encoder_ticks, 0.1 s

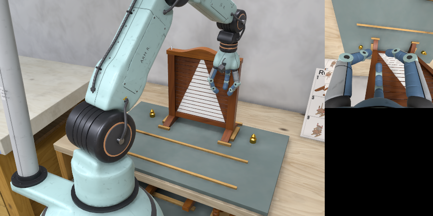R joints 14 29 87 3 59 -81, 524 -131 283, -2 2 -100, 42 91 1, 37, tips 0 -27 147, 23 13 146, -23 13 147. Torso joints 302. Base. Camera -459 -393 787, 77 40 -50, 45 -89 -3
2212,2384,3032,2079,2725,1125,37,0,-27,147,23,13,146,-23,13,147,302,0,0,2048

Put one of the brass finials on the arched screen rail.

2251,2436,3028,2081,2676,885,37,0,-27,147,23,14,146,-23,13,147,302,0,0,2048
